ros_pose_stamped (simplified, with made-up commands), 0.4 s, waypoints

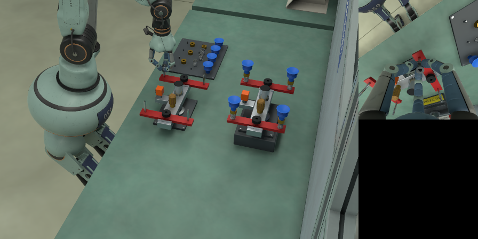R 266 68 123, 0 0 -100, 86 51 0, 11, tips 0 -11 146, 13 8 146, -12 8 146. Base. Camera 791 -1382 1230, -23 71 -66, 95 30 -1
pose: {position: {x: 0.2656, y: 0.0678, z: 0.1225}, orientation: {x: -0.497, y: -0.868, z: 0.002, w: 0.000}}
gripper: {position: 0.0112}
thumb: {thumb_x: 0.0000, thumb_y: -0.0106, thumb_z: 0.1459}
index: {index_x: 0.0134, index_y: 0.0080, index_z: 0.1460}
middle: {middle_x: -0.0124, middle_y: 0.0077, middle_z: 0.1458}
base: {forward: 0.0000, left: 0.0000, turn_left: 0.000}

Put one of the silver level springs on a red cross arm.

pose: {position: {x: 0.2654, y: 0.0676, z: 0.0980}, orientation: {x: -0.497, y: -0.868, z: 0.002, w: 0.000}}
gripper: {position: 0.0000}
thumb: {thumb_x: 0.0000, thumb_y: 0.0006, thumb_z: 0.1400}
index: {index_x: -0.0019, index_y: -0.0006, index_z: 0.1371}
middle: {middle_x: 0.0034, middle_y: 0.0003, middle_z: 0.1368}
base: {forward: 0.0000, left: 0.0003, turn_left: 0.000}
